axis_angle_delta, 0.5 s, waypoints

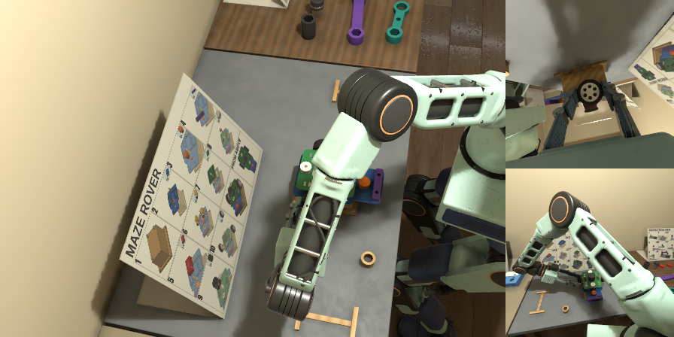R 338 245 78, 18 -85 -50, 98 21 0, 54. Base. Camera 148 757 1140, 28 -44 -85, -90 -42 -8

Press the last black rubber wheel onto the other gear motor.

position: 0.1 -0.6 0.1; gripper: 4.3
base: 0.0 0.0 0.0
